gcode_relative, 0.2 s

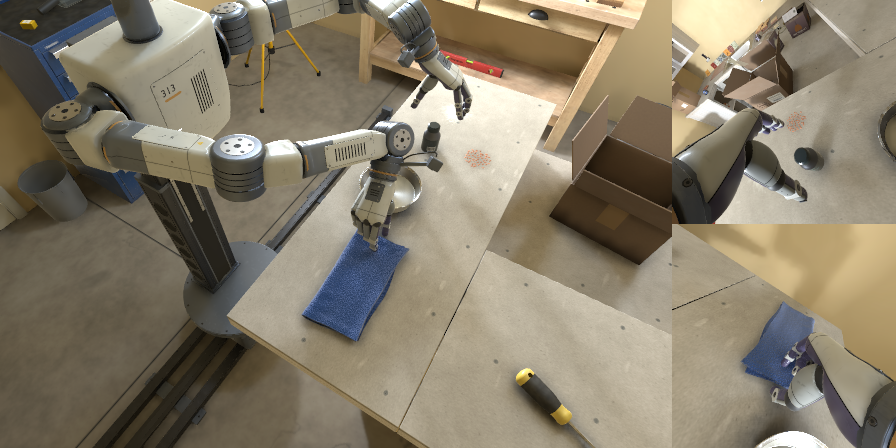R 628 9 1088, 18 -10 -98, 4 -99 11, 21, tips 15 22 124, 15 73 125, 6 43 74, -10 40 66, -22 39 59. L 594 353 1198, -1 0 -100, -97 -24 1, 96, tips 15 12 123, 21 -103 125, 4 -106 125, -12 -107 122, -28 -104 102. Base. Camera 828 -480 1853, -32 50 -81, 85 53 -1

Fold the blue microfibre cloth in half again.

T1 G91 G1 X0.6 Y-0.3 Z-0.6 A0.0 B0.0 C0.0 S15.1
T1 M100 (thumb) 0.0 5.5 -0.1
T1 M100 (index) 0.1 -3.9 0.0
